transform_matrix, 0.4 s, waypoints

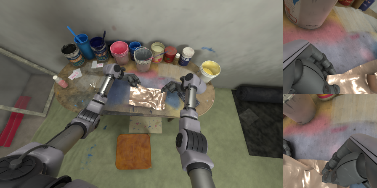R 595 40 559, -57 64 -52, 80 29 -52, 0, tips 14 41 126, 21 50 125, 5 50 126, -12 43 56, -28 40 51. L 572 217 535, -27 -82 -51, -89 0 46, 18, tips 15 -30 125, 22 -62 126, 5 -63 126, -11 -40 66, -27 -37 59. Base. Camera 216 26 1248, 39 18 -91, 42 -91 0
right matrix: 0.184 0.802 -0.568 0.595 0.717 0.286 0.636 0.040 0.672 -0.524 -0.522 0.559; gripper: 0.000; thumb: 0.014 0.041 0.126; index: 0.021 0.050 0.125; middle: 0.005 0.050 0.126; ring: -0.012 0.043 0.056; little: -0.028 0.040 0.051
left matrix: 0.376 -0.886 -0.270 0.572 -0.579 0.002 -0.815 0.217 0.723 0.463 -0.512 0.535; gripper: 0.018; thumb: 0.015 -0.030 0.125; index: 0.022 -0.062 0.126; middle: 0.005 -0.063 0.126; ring: -0.011 -0.040 0.066; little: -0.027 -0.037 0.059
base: 0.000 0.000 0.000

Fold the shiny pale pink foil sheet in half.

right matrix: 0.185 0.802 -0.568 0.594 0.717 0.286 0.636 0.040 0.672 -0.525 -0.522 0.559; thumb: 0.016 0.055 0.121; index: 0.020 0.042 0.122; middle: 0.005 0.043 0.122; little: -0.027 0.039 0.051
left matrix: 0.379 -0.884 -0.273 0.568 -0.577 0.004 -0.816 0.216 0.723 0.467 -0.509 0.535; gripper: 0.002; thumb: 0.015 -0.038 0.125; index: 0.020 -0.052 0.126; middle: 0.005 -0.054 0.125
